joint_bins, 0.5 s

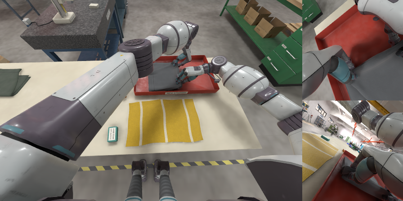R joints 59 53 -51 89 132 -65 -89, 631 -197 58, -2 53 -85, -4 84 53, 3, tips 22 40 153, 29 63 155, 12 64 156. L joints 96 -15 -84 28 77 -77 -44, 809 -208 45, -1 53 -85, -4 85 53, 2, tips 23 -38 154, 30 -60 154, 9 -61 155. Torso joints 487. Base. Head 0 62. Camera 176 0 633, 47 0 -88, 0 -100 0

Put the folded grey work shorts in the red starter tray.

127 128 129 127 128 127 127 58 124 86 142 129 168 139 126 159 133 128 124 129 121 128 129 125 57 124 169 142 130 87 139 127 99 134 128 128 128 128 128 128
